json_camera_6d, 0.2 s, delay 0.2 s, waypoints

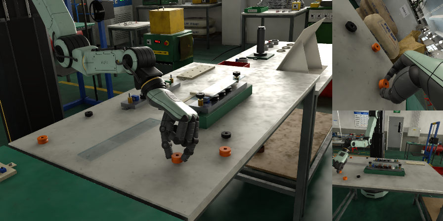R 29 108 833, -6 100 6, 84 8 -53, 11, tips 19 34 149, 21 75 150, 8 53 78, -13 50 70. Base. Camera 435, -6 -93 -37
{"arm": {"position": [0.029, 0.108, 0.833], "rotation": [0.532, -0.015, 0.847, 0.845, 0.080, -0.529], "gripper": 0.011, "thumb": [0.019, 0.034, 0.149], "index": [0.021, 0.075, 0.150], "middle": [0.008, 0.053, 0.078], "ring": [-0.013, 0.050, 0.070]}, "base": [0.000, 0.000, 0.000]}

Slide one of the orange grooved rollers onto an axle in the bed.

{"arm": {"position": [0.028, 0.084, 0.823], "rotation": [0.532, -0.015, 0.846, 0.844, 0.079, -0.530], "gripper": 0.000, "thumb": [0.021, 0.044, 0.147], "index": [0.022, 0.066, 0.148], "middle": [0.008, 0.054, 0.075], "ring": [-0.013, 0.052, 0.067]}, "base": [0.001, 0.000, 0.000]}
